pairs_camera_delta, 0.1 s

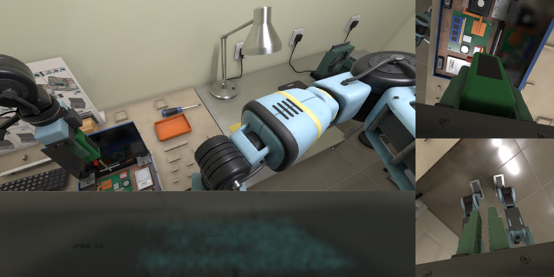R 22 161 434, 0 58 82, 100 0 0, 11. L -347 22 453, 0 58 81, -46 -72 52, 42. Base. Head 0 54. Camera 1418, 0 -58 -81

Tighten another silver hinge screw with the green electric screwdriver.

R: position x=+0 y=+0 z=+0 | L: position x=-43 y=+18 z=-12 rotation rx=+0.1 ry=+0.4 rz=+1.3 grip=-10 | base forward=+0 left=+0 turn_left=+0.0 | head pan=-0.1 tilt=+0.0
